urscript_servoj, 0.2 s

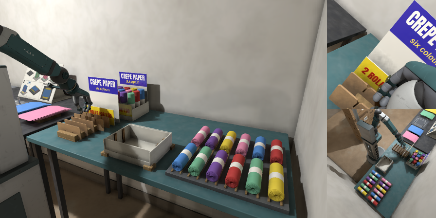R joints 87 14 114 14 4, 103 -541 82, 5 -3 -100, -1 -100 3, 10, tips 15 35 124, 21 59 125, 4 61 125. Torso joints 480. Base. Camera -722 171 432, 43 -84 -32, -89 -45 0
servoj([1.5249, 0.2377, 1.9847, 0.2389, 0.0761])
rq_move(229)
set_thumb([0.015, 0.035, 0.124])
set_index([0.021, 0.059, 0.125])
set_middle([0.004, 0.061, 0.125])
set_torso([0.480])
set_base([0.000, 0.000, 0.0000])

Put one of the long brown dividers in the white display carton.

servoj([1.5253, 0.2445, 1.9897, 0.2282, 0.0765])
rq_move(223)
set_thumb([0.015, 0.033, 0.124])
set_index([0.021, 0.061, 0.125])
